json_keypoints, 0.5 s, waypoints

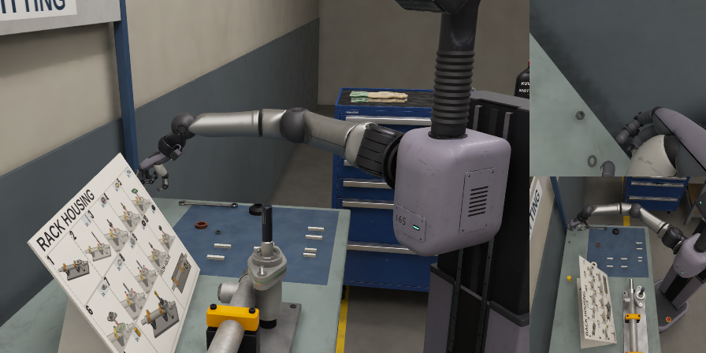R 450 -649 65, -1 1 -100, 83 -56 -1, 15, tips 14 20 91, 14 58 92, 5 37 62, -8 34 55. Base. Camera 782 759 572, -41 -86 -31, -90 43 -1
{"arm": {"points": [450.4, -649.6, 184.8, 435.1, -638.9, 65.0, 464.0, -658.2, 64.6], "thumb": [13.9, 20.1, 91.0], "index": [14.5, 58.4, 91.5], "middle": [5.3, 36.6, 62.2], "ring": [-8.2, 33.9, 55.1]}, "base": [0.0, 0.0, 0.000]}

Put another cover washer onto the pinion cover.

{"arm": {"points": [456.1, -669.9, 133.7, 441.2, -660.0, 13.8, 470.2, -679.5, 13.6], "thumb": [14.4, 20.6, 91.3], "index": [14.3, 57.4, 91.9], "middle": [5.3, 36.1, 62.1], "ring": [-8.2, 33.9, 55.2]}, "base": [0.0, 0.1, 0.000]}
